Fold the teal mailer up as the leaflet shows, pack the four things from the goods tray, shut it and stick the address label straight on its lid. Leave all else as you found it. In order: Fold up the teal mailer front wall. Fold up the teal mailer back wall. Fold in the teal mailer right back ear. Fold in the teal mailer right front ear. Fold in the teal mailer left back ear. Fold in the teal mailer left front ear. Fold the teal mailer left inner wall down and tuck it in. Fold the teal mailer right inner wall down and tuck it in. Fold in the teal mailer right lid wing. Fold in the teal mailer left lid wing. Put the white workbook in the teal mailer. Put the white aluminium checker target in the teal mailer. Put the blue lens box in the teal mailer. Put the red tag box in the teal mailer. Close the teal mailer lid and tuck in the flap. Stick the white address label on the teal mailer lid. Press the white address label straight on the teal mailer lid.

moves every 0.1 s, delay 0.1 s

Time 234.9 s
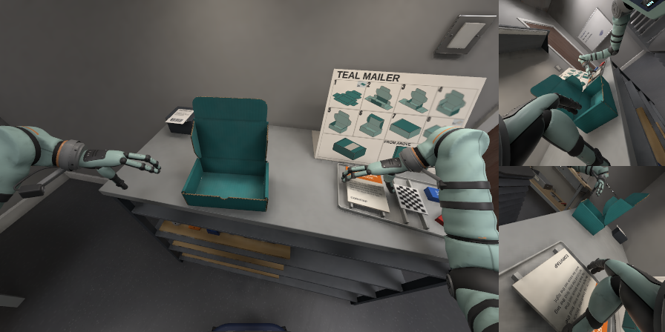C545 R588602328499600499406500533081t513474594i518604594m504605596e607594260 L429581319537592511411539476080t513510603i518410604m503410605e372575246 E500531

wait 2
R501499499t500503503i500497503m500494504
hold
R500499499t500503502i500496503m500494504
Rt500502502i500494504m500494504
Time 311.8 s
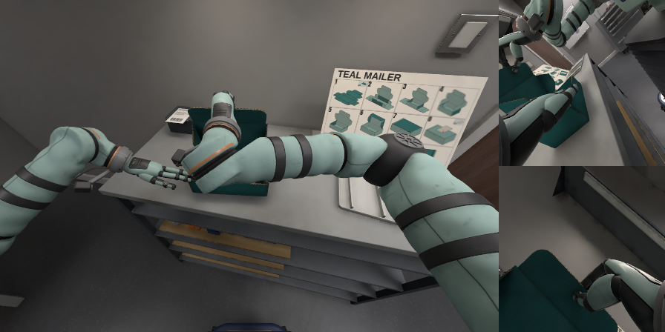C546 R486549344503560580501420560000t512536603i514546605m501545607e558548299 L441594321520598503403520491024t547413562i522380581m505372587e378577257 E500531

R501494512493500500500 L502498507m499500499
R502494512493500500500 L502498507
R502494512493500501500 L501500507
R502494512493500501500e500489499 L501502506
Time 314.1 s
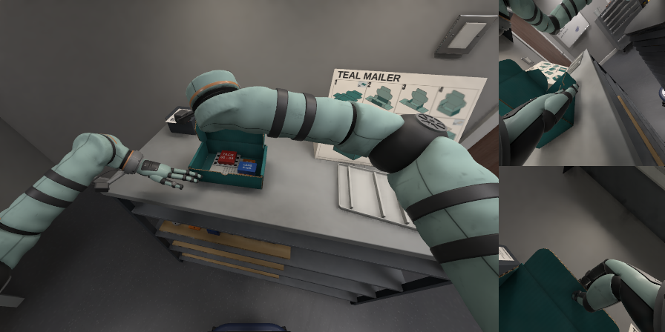C545 R486547356502578563501437578000t514536602i519546605m502544606e558539298 L441603327520598503403521491025t547413562i522380581m504371585e383581261 E500531

hold
hold
L500493499
L499488498
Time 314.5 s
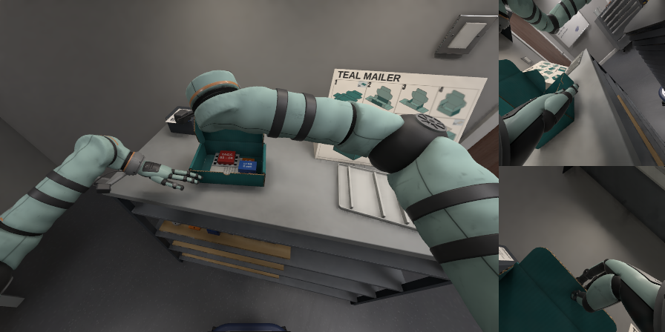C545 R486547356501578563501437578000t515536603i523545605m502544607e557539298 L441604327520598503403520491025t547413562i522380581m504371585e383582261 E500531

L499483498
L499480500
L498482506500501500500
L498485512500502500500
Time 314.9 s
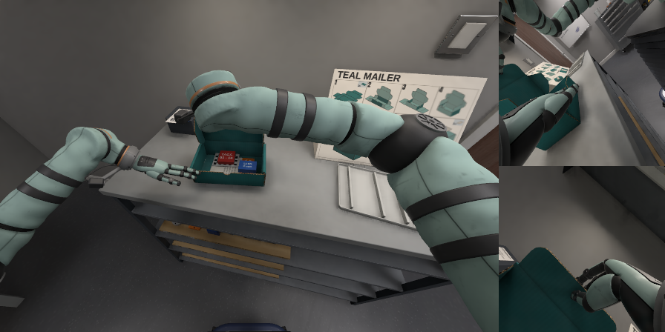C545 R486547356501578563501437578000t515536603i523545605m502544607e558539298 L440598327520598503403520491024t547413562i522380581m504371585e382578261 E500531

L499490516500502500500
L500493517
L500496518500501501500
Ri493485492 L501499518
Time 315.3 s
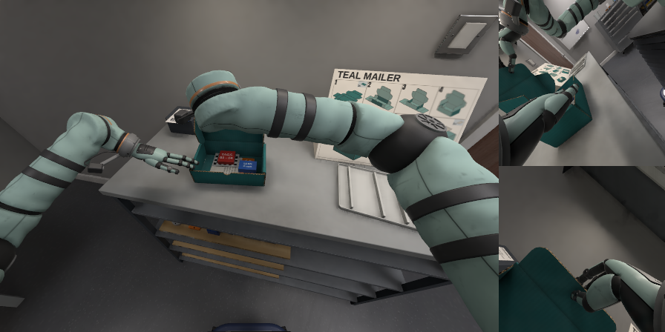C545 R486547356501578563501437578000t515536603i523545605m502544607e558539298 L439593334521598502402521493024t547413562i522380581m504371585e385575268 E500531

L501503515
L501506511501500500500
L500507506
L501506502
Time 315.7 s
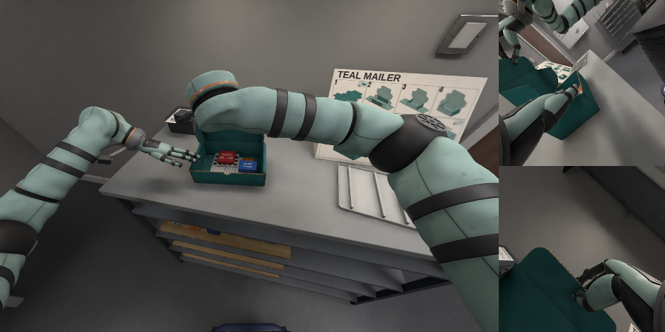C545 R486547356501578563501437578000t515536603i522545605m502544607e557539298 L439595341520598502402520494024t547413562i522380581m504371585e390574273 E500531

Ri494484492m502491495 L501503500
hold
hold
hold
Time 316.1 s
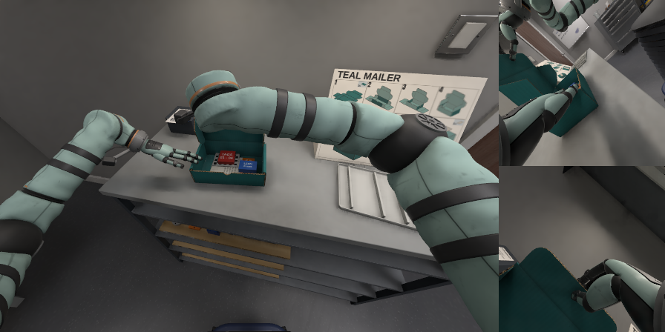C545 R486547356501578563501437578000t515536602i519545605m504545607e557539298 L439598342520598502402520494025t547413562i522380581m504371585e391575274 E500531

hold
L501498498
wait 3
L501502498
L501506498
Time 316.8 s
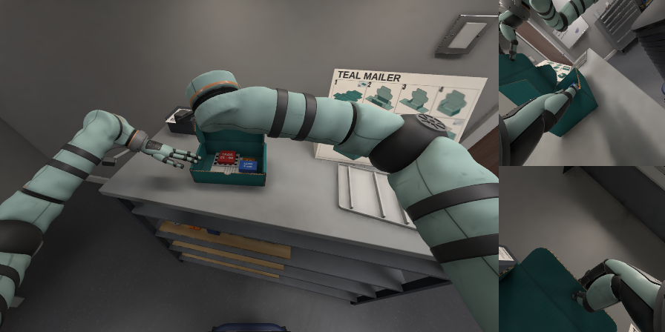C545 R486547356502577563501437577000t514536602i518546605m505545607e557539298 L439598342520598502402520494025t547413562i522379581m504371585e391575274 E500531

L501508499i500501501m500501501
L501507499i500501501m500501502
Rt502523487i498484492 L500505499i500503505m500503505
L500504499i500504506
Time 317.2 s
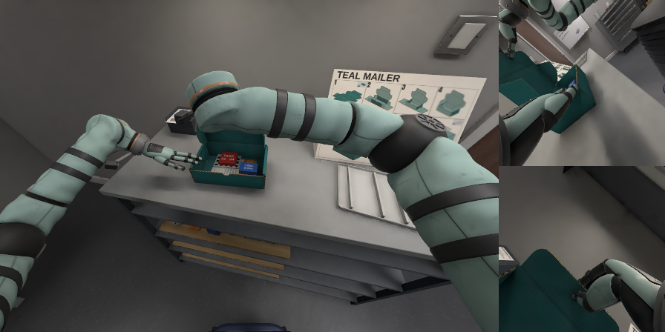C545 R486547356502578563501437578000t514536602i518546605m505544606e557539298 L439600342522598502403522494028t547413562i522377577m503367581e391577273 E500531

Rt502522488 L500504498m501504505
L500506498i501504505m501505507
Li501504505
Lm501506508
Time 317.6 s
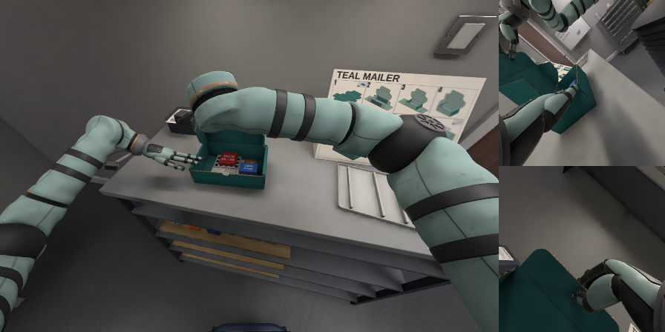C545 R486547356502578563501437578000t515536602i520546605m505544606e557539299 L439600342523597503403523494029t547413562i522376578m503367580e391577273 E500531

Li501505506m501507508
Li501506507m501507509
Li501506508m501508509
Li501507508m501508509
Li501509510m501509510
R502498501501501501500 Lm501509510
R502498503502502501500 Lm501509509
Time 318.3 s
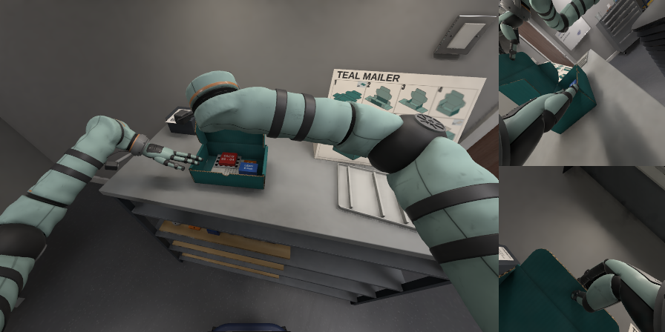C545 R485547356502578563501437578000t515536602i520546605m505544606e557539299 L439600342523597503403524494027t547413562i523377579m504369583e391578273 E500531

R502498504502502500500 L499507499i500509509m501509510
R502499505502503499500 Li500509509m501509509
R502500506503503500500 Li500509509m501509510
R501501507503503500500
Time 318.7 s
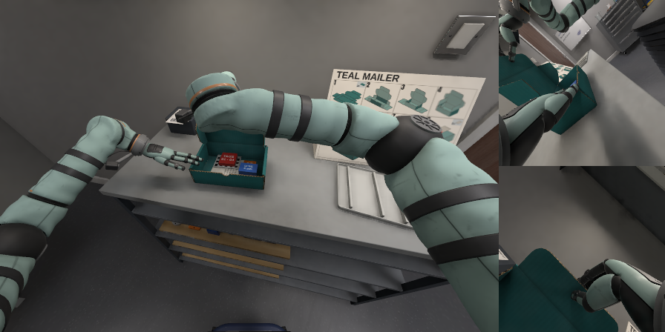C545 R486547358504576565504435576000t515536602i520546605m505544606e556540299 L439600343524597503403524494025t547413562i523379580m504370584e391578274 E500531

R501501507504503499500 L498507499i500509509m501510510
R500502507504503499500 Li500509509m501510510
R500504507505502500500 Lm501510510
R500505507506500499500t502522488i496482491m499491495
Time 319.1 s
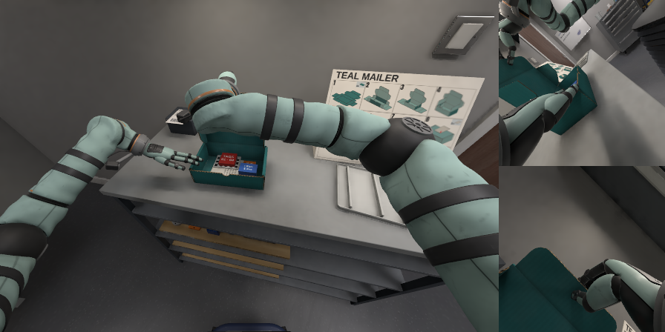C545 R487548362507573568507431572000t515536602i520546605m505545607e554541299 L439600343523597503403524494025t547413562i522380581m504371585e391578274 E500531

R500505506507500499500
R500506506507500499500 Li500509509
R500506505506500499500
R500507503506500499500 Lm501510510
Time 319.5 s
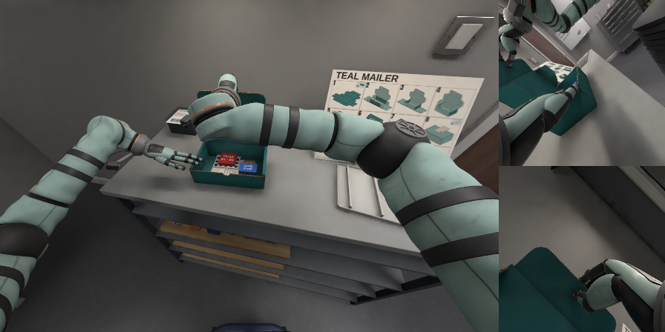C545 R487548364508566575507425565000t515537602i519547605m503546607e554542300 L440600343523597503403523494025t547413562i522380581m503371585e391578275 E500531

R500508501506500499500 Li500509510
R500508500506500499500t503520489m501489494
R500508498506500498500e501504500
R499508497506500498500 Lm502509510
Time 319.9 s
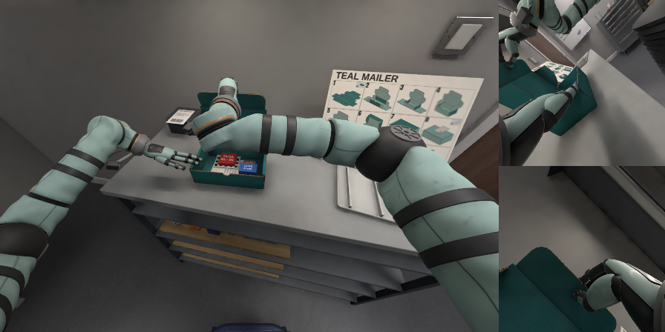C545 R487549364509558581507419558000t515538601i519547605m504546607e554545300 L440600343523597503403524494025t547413562i522379581m503372586e391578275 E500531

R499508496505500499500
R499508496504500499500
R499507498502500499500 L498507500m502508509
R499506499501500500500 Lm502509509
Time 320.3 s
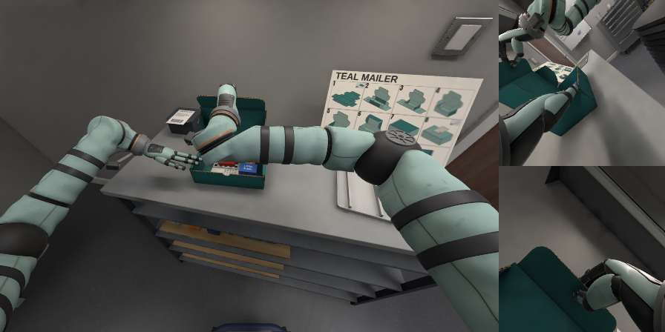C545 R487550362510551586505414551000t515538601i519547605m505547607e554547300 L440600343524597503403524494025t547413562i522379581m503370585e391578275 E500531

Li501510510m502510510
Lm502510510
R500505502
hold
R500505502500500499500t502518491i497480491m499487494 Li500510509m502509508
R500507502501500499500
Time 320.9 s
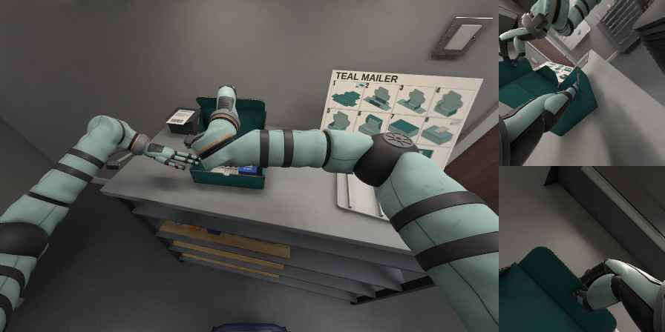C545 R487550361509549586506413549000t515539601i519547605m505547607e554547300 L440600343524597503403524494024t547413562i523380582m504372586e391578275 E500531

R501509501502500499500 Lm502508507
R502510500503500499500m503486492 Li500508507m502508507
R502511500503500500500 Lm501507507
R502512499503500500500
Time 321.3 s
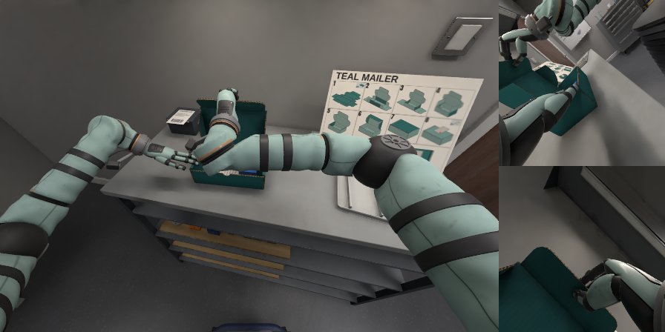C545 R487552360510545589504411545000t514539601i518547606m500547607e555549300 L440600343523597503403523494023t547413562i523380582m504373587e391578275 E500531

R502512498503501499500
R501512498502501499500 Lm501507508
R501510498502500500500
R502510498502500500500 Li499508508m501508509
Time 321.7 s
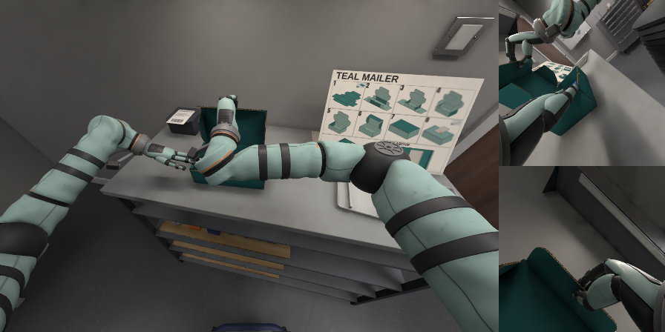C545 R487555359510540591503408540000t515537602i518546606m501547607e554552300 L440600343523597503403523494024t547413562i523380581m504371585e391578275 E500531

R501510498502500500500t502521488i498482491e499505500 L498507499
R501509498502500500500
R502509498502501500500 Lm501508509
R502508499501501500500 Li500508509m502509510
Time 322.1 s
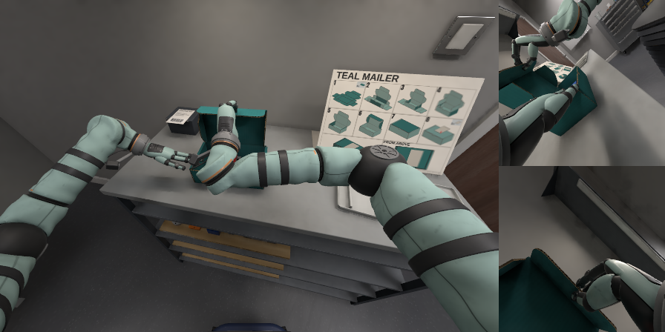C545 R486557357510535593503406535000t515535603i519545605m502546606e554554300 L440600343523597503403523494025t547413562i522380581m503370585e391578274 E500531

R501506500500500500500 Lm502510510
R502505501 Lm502511511
Lm502511511
Li500508508m502509508
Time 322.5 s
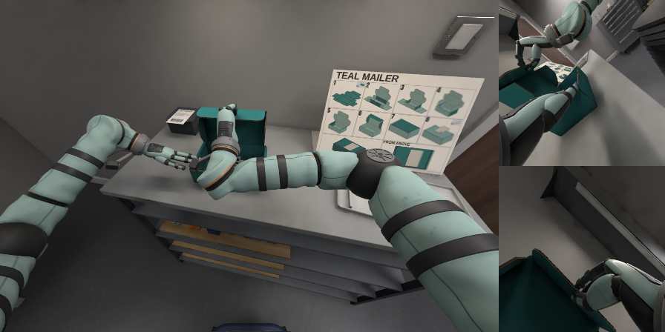C545 R486558356510533594503405533000t515534603i519545605m502546606e554556299 L440600343523597503403523494025t547413562i522379581m504371586e391578274 E500531

hold
Rt501519491i498488495m502490496
R501501500t500507498i499496499m501497499 Lm502507507
R501499498t500499500i500501500m500501500
